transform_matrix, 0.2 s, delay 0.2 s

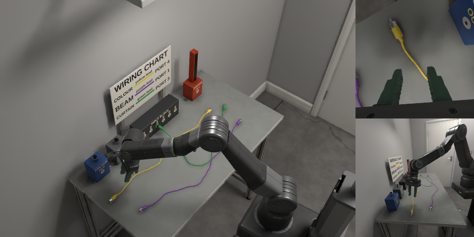R 679 239 91, 13 22 -97, 87 -50 0, 36. Camera -45 949 1571, 36 -56 -74, -84 -55 1
matrix: 0.482 0.867 0.127 0.679 0.838 -0.499 0.222 0.239 0.256 -0.001 -0.967 0.091; gripper: 0.036

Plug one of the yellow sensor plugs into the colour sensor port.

matrix: 0.173 0.984 0.047 0.687 0.950 -0.179 0.257 0.312 0.261 0.000 -0.965 0.053
